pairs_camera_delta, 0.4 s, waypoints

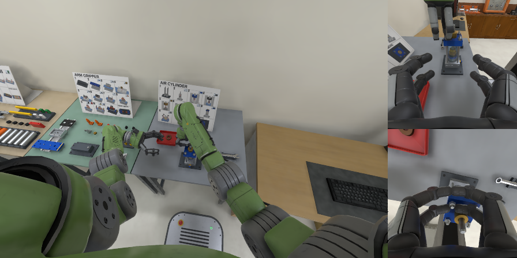R -40 78 797, -1 59 81, 99 -8 7, 0, tips 18 -7 130, 18 4 130, -18 11 131, -18 -12 131. L -193 86 780, 96 26 13, -14 80 -58, 72, tips 18 44 147, 18 -44 147, -18 -43 147, -18 44 146. Base. Camera 843, 0 -59 -81

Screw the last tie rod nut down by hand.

R: position x=+4 y=+0 z=+1 rotation rx=+0.2 ry=+6.2 rz=+7.9 thumb thumb_x=+0 thumb_y=+8 thumb_z=-5 index index_x=+0 index_y=-13 index_z=-8 middle middle_x=+0 middle_y=-14 middle_z=-8 ring ring_x=+0 ring_y=+15 ring_z=-9 | L: position x=+0 y=+0 z=+0 grip=-1 thumb thumb_x=+0 thumb_y=+0 thumb_z=+0 index index_x=+0 index_y=+0 index_z=+0 middle middle_x=+0 middle_y=+0 middle_z=+0 ring ring_x=+0 ring_y=+0 ring_z=+1 | base forward=+0 left=+0 turn_left=+0.0
